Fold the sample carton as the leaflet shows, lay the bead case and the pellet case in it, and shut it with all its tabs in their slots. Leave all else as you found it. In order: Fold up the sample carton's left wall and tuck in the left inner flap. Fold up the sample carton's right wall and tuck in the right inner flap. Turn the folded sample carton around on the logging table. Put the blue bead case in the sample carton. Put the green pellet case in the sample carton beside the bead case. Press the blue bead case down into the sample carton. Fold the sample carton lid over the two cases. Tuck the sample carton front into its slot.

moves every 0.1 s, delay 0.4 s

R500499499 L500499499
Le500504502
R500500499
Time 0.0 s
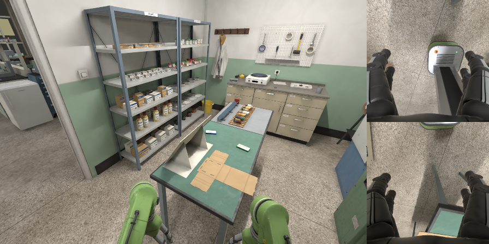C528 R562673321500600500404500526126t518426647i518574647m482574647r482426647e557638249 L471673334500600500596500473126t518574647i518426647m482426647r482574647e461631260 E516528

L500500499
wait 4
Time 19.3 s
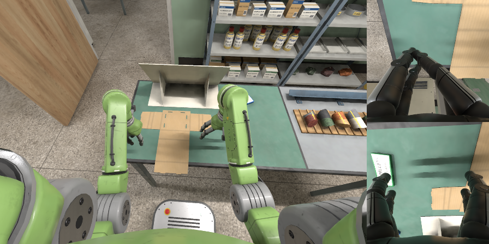C558 R542664335500600500400500506126t518426647i518574647m482574647r482426647e552629264 L451663329500600500600500494000t518478644i518469658m482483657r482517657e455622255 E504558

Lt485522504i500522456m500497458r500503458
Lt489518502i500515459m500495466r500505466
Lm500497483r500503483
Lt498505500m500496497r500504497
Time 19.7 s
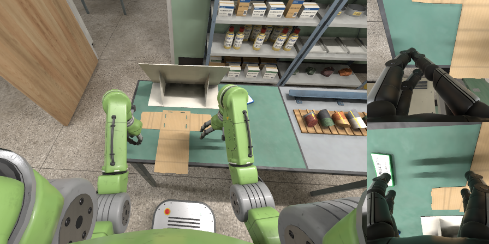C558 R542664335500600500400500506126t518426647i518574647m482574647r482426647e552629264 L451663329500600500600500494000t512480644i518475650m482494644r482506644e455622255 E504558

Li500498497m500498497r500502497
hold
hold
Lm500500499r500500499
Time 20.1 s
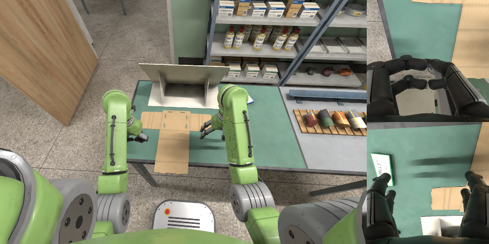C558 R542664335500600500400500506126t518426647i518574647m482574647r482426647e552629264 L451663329500600500600500494000t501498647i518490609m482490611r482510611e455622255 E504558

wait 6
R500503509t500503500i500498500m500498500r500502500 L509504507503499497500
R499507519t500508500i500493500m500493500r500507500e498501517 L518508516506499494500
R498509523t500512500i500488500m500488500r500512500 L521510520507499492500
R498509523t500511500i500489500m500489500r500511500e498499518 L521510520507498492500e500506503
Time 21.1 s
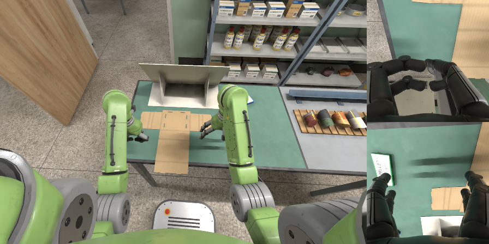C558 R542664335500600500400500506126t518426647i518574647m482574647r482426647e552629264 L451663329500600500600500494000t500500647i518489608m482489608r482511608e455622255 E504558

R498508523t500508500i500489500m500489500r500511500 L521510519507498492500
R497509522501499500500t500506500i500489500m500489500r500511500 L522510517508498492500
R498509521t500504500i500489500m500489500r500511500 L522509518508498492500
R498509522t500505500i500489500m500489500r500511500 L522509519508498492500
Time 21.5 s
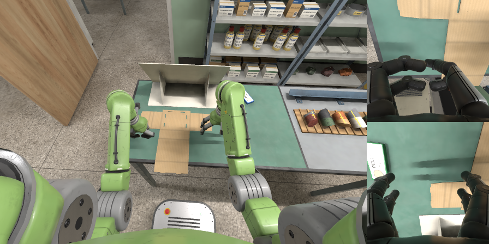C558 R541667344500600499400500506109t518438647i518562647m482562647r482438647e551628272 L459667337509599509600491496000t500500647i518489608m482489608r482511608e455625257 E504558

R498509523t500506499i500489497m500489497r500511497 L521511519508499491500
R498508522t500508500i500489493m500489493r500511493 L520511519508499492500
R497507522t500509500i500488488m500488488r500512488 L520510519507498492500
R497506521t500509497i500488486m500488486r500512486 L520510518507498492500
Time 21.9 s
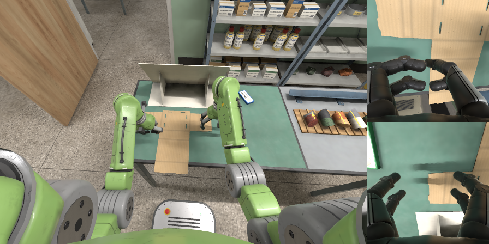C558 R540671354500600499400500505090t518445647i518550647m482550647r482450647e550629281 L469672346520596519598480497000t500500647i518489608m482489608r482511608e456628259 E504558

R498503512t500509493i500496493m500496493r500504493 L520509518508498492500
R499501503t500508491i500497495m500497495r500503495 L519509516508498492500
Rt500510488i500499498m500499498r500501498e500500500 L512505509505499495500e500511502
R500499498t500510495i500496498m500496498r500504498 L504501502
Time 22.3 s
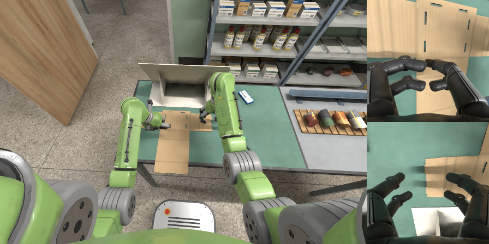C558 R539675364500600499400500505063t518455646i518534636m482534636r482466636e548627289 L477676354530591529595470497000t500500647i518489608m482489608r482511608e456632260 E504558

Rt500509501i500488495m500488495r500512495 L501499499501500499500
Rt500497502i500500499m500500499r500500499
Rt500499495i500502500m500502500r500498500
Rt500499494i500506502m500506502r500494502
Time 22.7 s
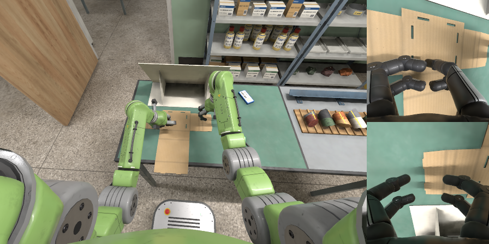C558 R539675365500600500400500505048t518467634i518531631m482531631r482469631e548626290 L482678360536586536593463496000t500500647i518489608m482489608r482511608e456635261 E504558

hold
R501499498
Rt500500499
hold
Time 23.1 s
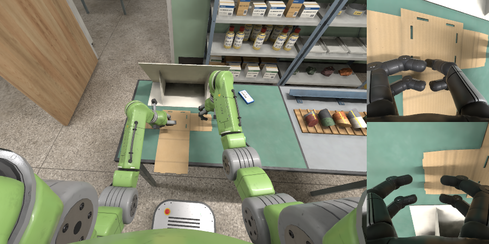C558 R539675365500600500400500505045t518469632i518529630m482529630r482471630e548626290 L483678359536586536593463496000t500500647i518489608m482489608r482511608e456635261 E504558

hold
L500501499
L501505499
L501508499
L500509499
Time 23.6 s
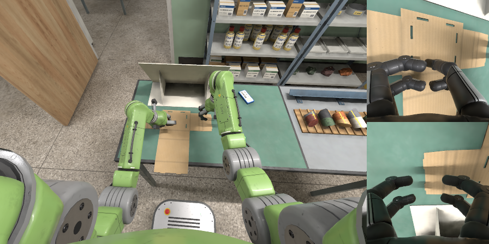C558 R539675365500600500400500505046t518469631i518530631m482530631r482470631e548626290 L483678359536586536593463496000t500500647i518489608m482489608r482511608e456635261 E504558

L500508498
L500506499
L500506499
L500506499
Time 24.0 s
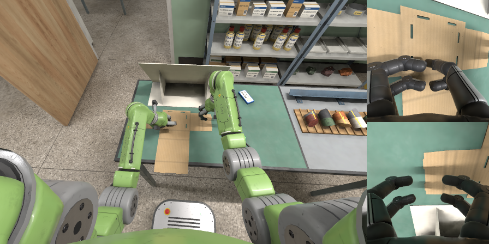C558 R539675365500600500400500505046t518469631i518530631m482530631r482470631e548626289 L483681359536586536593463496000t500500647i518489608m482489608r482511608e456635260 E504558

L500506498
L500507498t500499500
hold
hold
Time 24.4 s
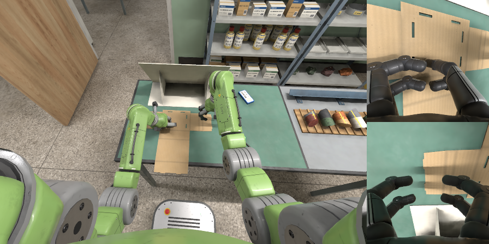C558 R539675365500600500400500505046t518469631i518530631m482530631r482470631e548626290 L483683360536586536593463496000t500500647i518489608m482489608r482511608e456636260 E504558

hold
L500506498
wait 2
R498506498500500501500
R497513496500500503500
R497516494501500503500
R497516494501500503500
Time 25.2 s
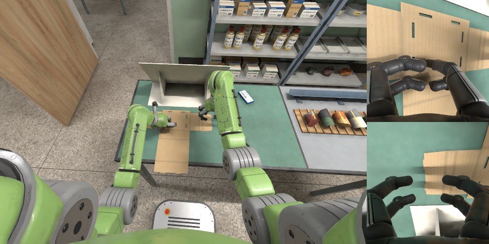C558 R539675365500600500400500505046t518469631i518530631m482530631r482470631e548626290 L483683360537586537593462496000t500500647i518489608m482489608r482511608e456636261 E504558

R496517494500500503500
R496515495500500503500 Lt501498500
R498509497
hold
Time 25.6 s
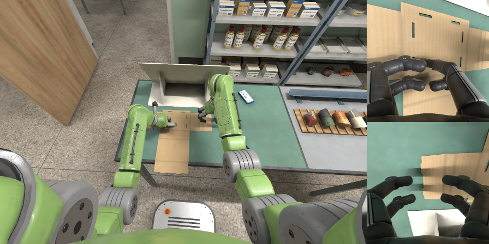C558 R538680364497600500400497505046t518469631i518530631m482530631r482470631e549630287 L483683360537586537593462496000t500500647i518489608m482489608r482511608e456636261 E504558

R500499499
hold
Lt501499499
R500500500
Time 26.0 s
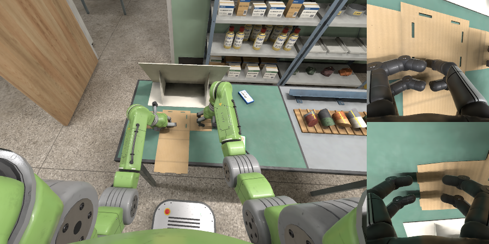C558 R536685362494600500400494505046t518469631i518530631m482530631r482470631e549632286 L483683360537586537593462496000t500500647i518489608m482489608r482511608e456636261 E504558

R500501500
hold
R499501500 Lt500498500
R499501500
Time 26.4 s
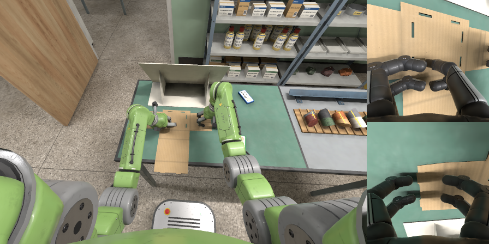C558 R536685362494600500400494505046t518469631i518530631m482530631r482470631e549632286 L483683360537586537593462496000t500500647i518489608m482489608r482511608e456636261 E504558

R500501499
R500501499 Lt500498500
R500501500
R500501500
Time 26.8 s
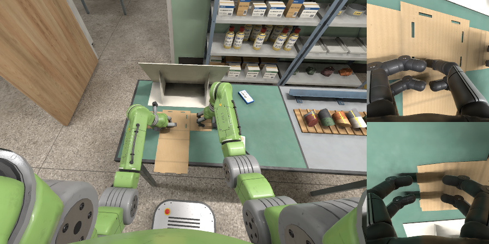C558 R536686362494600500400494505046t518469631i518530631m482530631r482470631e549632286 L483683360537586537593462496000t500500646i518489608m482489608r482511608e456636261 E504558

Lt500498500
hold
hold
hold
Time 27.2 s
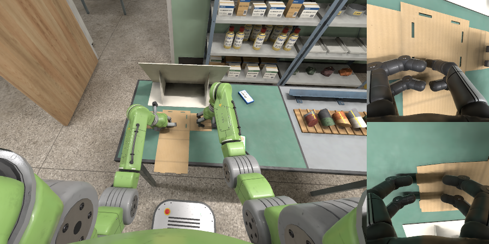C558 R536686362494600500400494505046t518469631i518530631m482530631r482470631e549632286 L483683360537586537593462496000t500500647i518489608m482489608r482511608e456636261 E504558

R500501500
hold
R500501500 Lt501498499
R500501499
R500501499
R499501500
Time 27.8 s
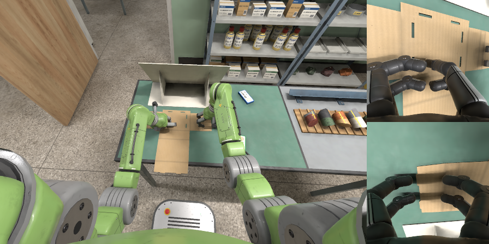C558 R536687362494600500400494505046t518469631i518530631m482530631r482470631e549632286 L483683360537586537593462496000t500500647i518489608m482489608r482511608e456636261 E504558

R498501500
R498501500
R498501500
R498502499
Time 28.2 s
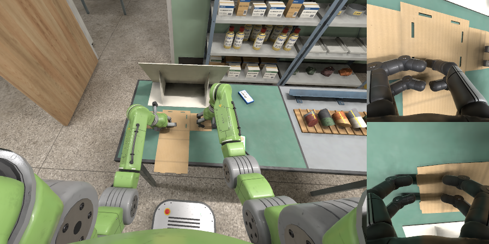C558 R536687362494600500400494505046t518469631i518530631m482530631r482470631e549632286 L483683360537586537593462496000t500500647i518489608m482489608r482511608e456636261 E504558

R498502499
R497501499t500501500
hold
R497501500
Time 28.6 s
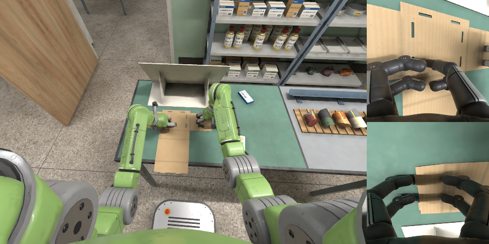C558 R536688362494600500400494505046t518469630i518530630m482530630r482469630e549632286 L483683360537586537593462496000t500500647i518489608m482489608r482511608e456636261 E504558

Rr500501501
R498501499500499501500 Lt500498500
R497501499
hold
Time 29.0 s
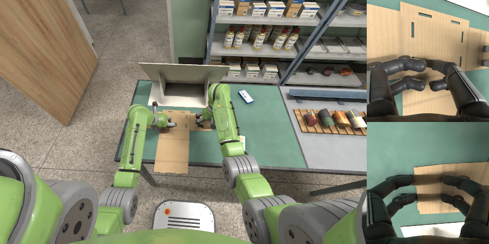C558 R535688362494600500400494505045t518470630i518530630m482530630r482469630e549632286 L483683360537586537593462496000t500500647i518489608m482489608r482511608e456636261 E504558

hold
hold
hold
hold
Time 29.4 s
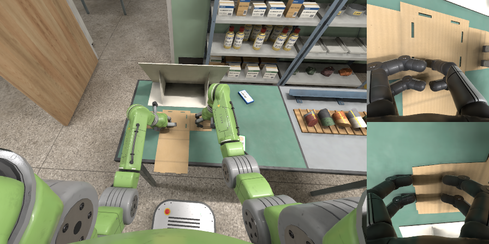C558 R534687362493600500400493504046t518469631i518530631m482530631r482469631e548632286 L483683360537586537593462496000t500500647i518489608m482489608r482511608e456636261 E504558

hold
Rt500502500
R498501499
Lt501499500
R497501500
Rt500503500
R497501499
R497501499t500504500
hold
Rt500505500
hold
hold
Rt500506499
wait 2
R498499500t500506499 Lt500501500
R497499500r500499499
R496499500t500507498
R496498499
R497497499
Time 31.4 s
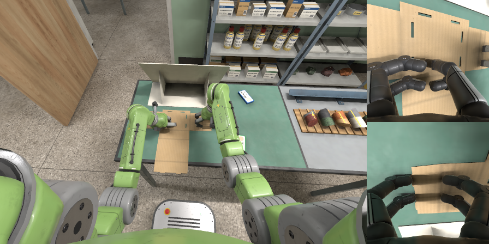C558 R534687362493600500400493504046t518468631i518530631m482530631r482470631e548632286 L482683360536586537593463496000t500499647i518489608m482489608r482511608e456636261 E504558

R497496499
R497496499 Lt500501502
R498497499
R498497499t500507497 Lt500502502
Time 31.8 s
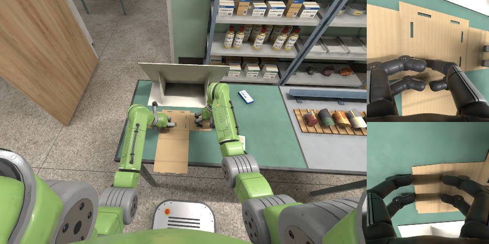C558 R534687362493600500400493504046t518469631i518530631m482530631r482469630e548632286 L482683360536586537593463496000t500499646i518489608m482489608r482511608e456636261 E504558

Lt500503502
R497498499t500506497
Lt500504502
hold
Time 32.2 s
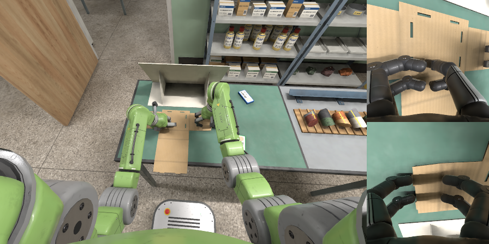C558 R534685362493600500400493504045t518470631i518530631m482530631r482469630e548632286 L482683360536586537593463496000t500498646i518489608m482489608r482511608e456636261 E504558

Lt500505502
hold
hold
R497497500500501499500 Lt499505502
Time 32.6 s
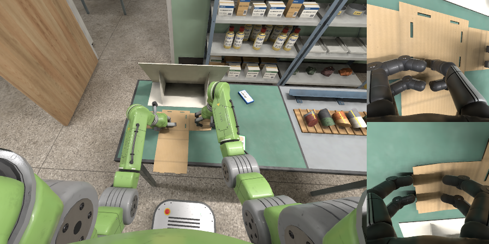C558 R534685362493600500400493504045t518470631i518530631m482530631r482469630e548632286 L482683360536586537593463496000t500499646i518489608m482489608r482511608e456636261 E504558

R496495500500501498500
R496494500500500497500 Lt499506502
R496494500500500497500t500506498
R496494500500500497500
R496494500500500497500t500506499 Lt500506503
R496494500499501497500
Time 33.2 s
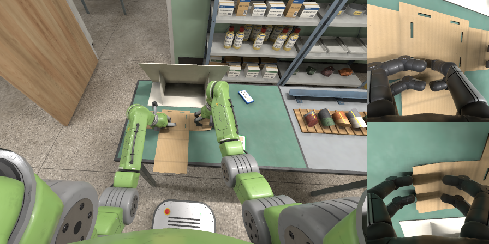C558 R533684362496600500400496504045t518470630i518530631m482530631r482469630e547631286 L482683360536586537593463496000t500499646i518489608m482489608r482511608e456636261 E504558

R496494500499501497500
R496494500500500497500
R495495499500500497500 Lt499506503
R495495499500500497500
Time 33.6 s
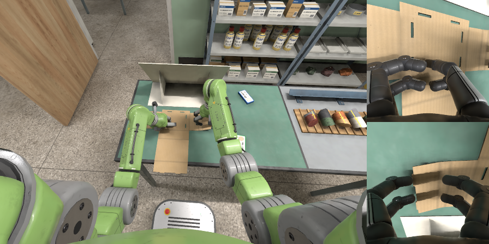C558 R533681362501600500400501504045t518470631i518530631m482530631r482469630e546630287 L482683360536586537593463496000t500499646i518489608m482489608r482511608e456636261 E504558

R496495500500500497500t500505498
R497497500
Rt500505499
Rt500504499 Lt500507503
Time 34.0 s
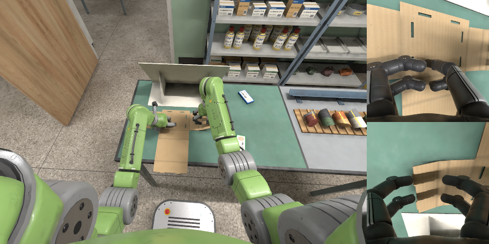C558 R532679362505600500400505504045t518470631i518530631m482530631r482469630e545628288 L482683360536586537593463496000t500499647i518489608m482489608r482511608e456636261 E504558

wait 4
R497497500500500498500
R495495500499500497500 Lt499508502
R494493500499500496500
R494493499500501496500t500504499
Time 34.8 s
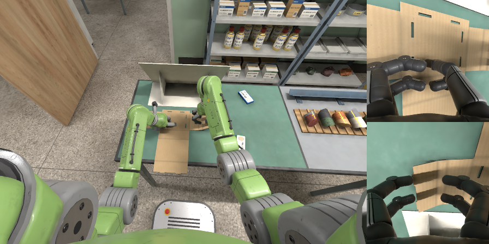C558 R532678363507600500400507504045t518470631i518530631m482530631r482469630e544628288 L482683360536586537593463496000t500499647i518489608m482489608r482511608e456636261 E504558

R494493499500501496500
R496494499500500496500t500499500
R496494500500500496500t500497500
R495494500500500496500t500496500 Lt500505503
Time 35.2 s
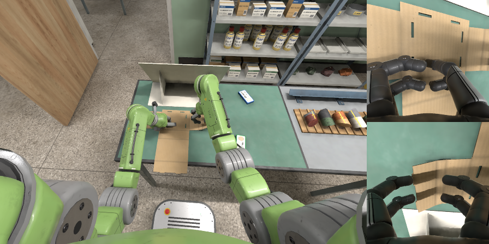C558 R531676362512599499401512504044t518471631i518530631m482530631r482469630e542626289 L482683360536586537593463496000t500500646i518489608m482489608r482511608e456636261 E504558

R496494500500500496500 Lt500504502
R496495499500500496500
R495495499500500497500 Lt500504502
R494495500499500497500 Lt500503502
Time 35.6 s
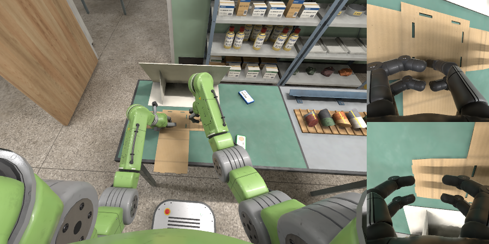C558 R529673362518598499402518505043t518471630i518530631m482530631r482469630e540624290 L483683360536586537593463496000t500502647i518489608m482489608r482511608e456636261 E504558

R494496500499500496500
R494496500500500496500
R494496500500500496500
R494496500500500496500 Lt500503502
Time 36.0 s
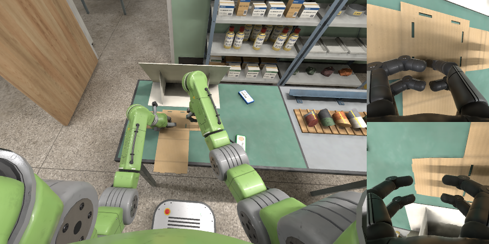C558 R527671362523597499403523505045t518469630i518530631m482530631r482469630e537622291 L483683360536586537593463496000t500501647i518489608m482489608r482511608e456636261 E504558

R494497500500500496500
R494497500500500496500
R493497500500500496500 Lt500503501
R494498500500500496500
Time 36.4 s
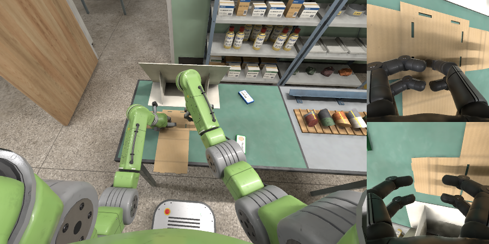C558 R524669363529596499404529504045t518469630i518530631m482530631r482469630e534620293 L483683360536586537593463496000t500500647i518489608m482489608r482511608e456636261 E504558

R496498500
R499499499
hold
Lt500502501
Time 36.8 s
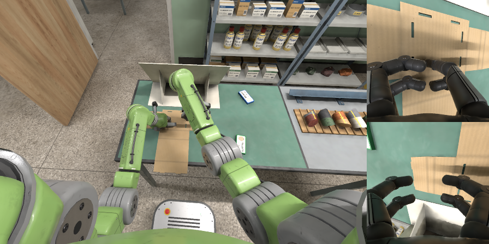C558 R521668363535594499406535505045t518469630i518530631m482530631r482469630e531618294 L483683360536586537593463496000t500500647i518489608m482489608r482511608e456636261 E504558

hold
hold
Lt500501501
hold
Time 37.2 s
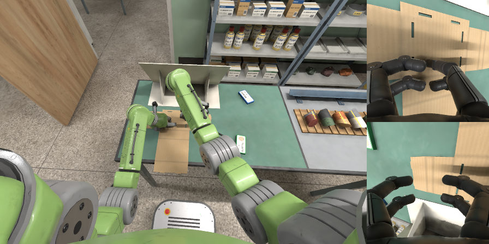C558 R520668363536593499407536505045t518469630i518530631m482530631r482469630e531618294 L483683360536586537593462496000t500500647i518489608m482489608r482511608e456636261 E504558

hold
L501507498
L501508498
hold
L501509498
hold
L501510497t500501502
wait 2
R508507503499499506500
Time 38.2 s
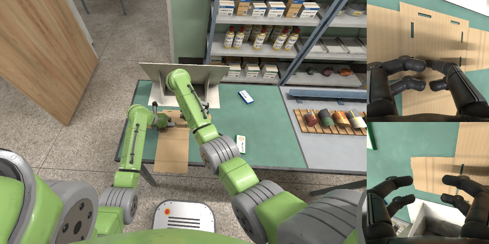C558 R520668363536593499407536505045t518469630i518530631m482530631r482469630e531618294 L483683361537585537592462495000t500500646i518489608m482489608r482511608e456636261 E504558

R516514506499497512500
R521517506500497515500 L501510497t501501501
R521517505500497515500
R520517505500497515500
R519516506500497515500
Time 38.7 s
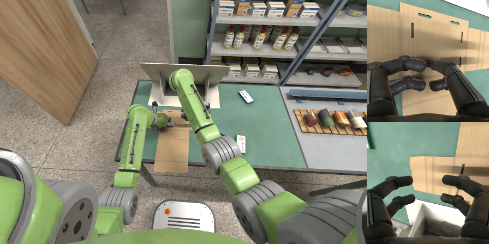C558 R523671364528596498404528502045t518469630i518530631m482530631r482469630e535620294 L483683361537585537592462495000t500500647i518489608m482489608r482511608e457636261 E504558

R519517506500497515500 Lt501502501
R518517506500498514500
R512514504500499509500
R505510502 L501509498
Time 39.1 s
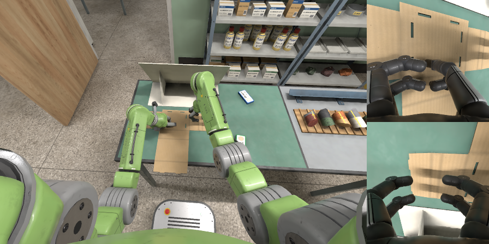C558 R530678367506600498400506498045t518469630i518530631m482530631r482469630e543626293 L482683361537585537592462495000t500499647i518489608m482489608r482511608e456636261 E504558

R501507500
R500505499
R500503499
hold
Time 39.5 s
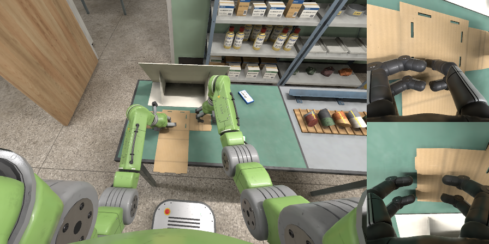C558 R535684368493600498400493496045t518469630i518530631m482530631r482469630e548628294 L482683360537585537593462495000t500500647i518489608m482489608r482511608e456636261 E504558

hold
hold
hold
R500501500
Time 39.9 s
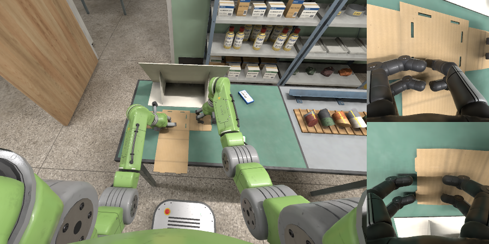C558 R535686368493600498400493496045t518469630i518530631m482530631r482469630e549628293 L483683361537585537593462495000t500500647i518489608m482489608r482511608e456636261 E504558

hold
R500502500
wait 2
R500501500
R500502500
